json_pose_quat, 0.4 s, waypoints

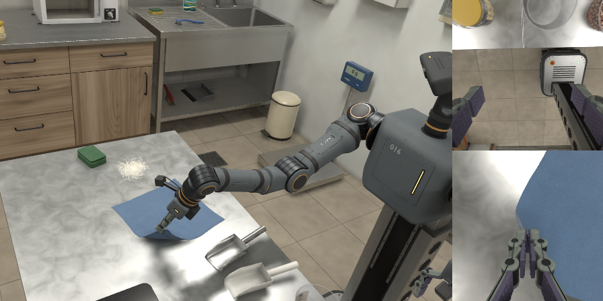R 725 -284 62, 31 -33 -89, -80 -59 -6, 2. L 402 338 238, 0 0 -100, 0 -100 0, 106. Camera 1118 483 900, -50 -67 -54, -84 52 14
{"right": {"position": [0.725, -0.284, 0.062], "rotation": [0.079, 0.865, -0.444, 0.219], "gripper": 0.002}, "left": {"position": [0.402, 0.338, 0.238], "rotation": [0.000, 1.000, 0.000, -0.001], "gripper": 0.106}}

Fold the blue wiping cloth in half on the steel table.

{"right": {"position": [0.669, -0.326, 0.111], "rotation": [-0.038, 0.807, -0.537, 0.240], "gripper": 0.006}, "left": {"position": [0.402, 0.337, 0.238], "rotation": [0.000, 1.000, 0.000, 0.000]}}
